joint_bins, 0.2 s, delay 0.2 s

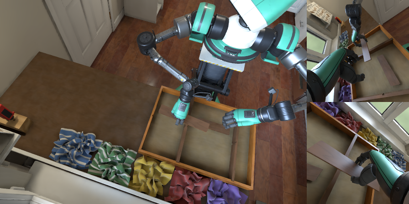R joints 77 55 -73 118 52 -81 68, 495 -152 853, -16 5 -99, 98 -8 -16, 44, tips 15 13 124, 23 73 126, 6 73 125, -10 43 56, -22 42 51. L joints 93 45 -71 99 106 -73 -30, 501 70 988, 0 0 -100, -13 99 0, 49, tips 15 -15 124, 21 -79 125, 4 -79 125, -12 -80 122, -28 -82 109. Torso joints 202. Base. Camera 943 -235 1764, -47 -8 -88, -30 95 7

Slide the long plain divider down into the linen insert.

129 119 132 118 139 115 147 77 128 128 128 128 128 128 128 128 128 128 128 128 128 128 128 128 125 128 126 128 127 126 131 128 128 128 128 128 128 128 128 128 128 128 128 128 128 128 128 128 128 128
